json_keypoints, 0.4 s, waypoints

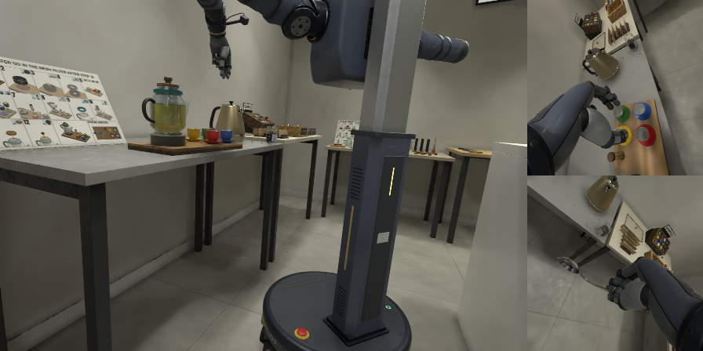R 397 -339 1143, 3 -20 -98, 85 51 -8, 0, tips 14 42 125, 24 53 125, 6 54 125, -10 43 56, -22 42 51. L 383 343 1096, 0 0 -100, -86 51 0, 46, tips 15 -16 124, 24 -77 125, 6 -78 126, -10 -40 66, -22 -39 60. Base. Camera -752 694 931, 88 -43 -19, -42 -90 7
{"right": {"points": [393.4, -315.4, 1260.4, 388.3, -344.1, 1143.6, 405.4, -333.8, 1142.0], "thumb": [13.8, 41.7, 124.7], "index": [24.0, 52.6, 124.9], "middle": [5.9, 53.9, 125.5], "ring": [-10.0, 43.1, 56.2], "little": [-21.8, 41.7, 50.7]}, "left": {"points": [383.4, 343.3, 1216.2, 354.5, 360.4, 1096.3, 411.4, 326.5, 1096.0], "thumb": [14.9, -16.1, 124.5], "index": [23.7, -77.1, 125.3], "middle": [6.5, -77.6, 125.5], "ring": [-9.7, -40.3, 65.8], "little": [-21.5, -38.7, 59.6]}, "base": [0.0, 0.0, 0.000]}

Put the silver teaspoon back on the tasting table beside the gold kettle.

{"right": {"points": [393.2, -315.4, 1260.5, 388.1, -344.1, 1143.7, 405.2, -333.8, 1142.1], "thumb": [15.5, 56.2, 119.5], "index": [21.3, 45.4, 121.2], "middle": [5.5, 46.9, 122.2], "ring": [-10.1, 43.3, 56.1], "little": [-21.4, 41.7, 50.6]}, "left": {"points": [383.1, 343.2, 1216.3, 354.4, 360.2, 1096.4, 411.0, 326.5, 1096.2], "thumb": [15.4, -16.1, 124.5], "index": [23.6, -76.8, 125.2], "ring": [-9.7, -40.3, 65.9], "little": [-20.8, -39.2, 59.8]}, "base": [0.0, 0.0, -0.251]}
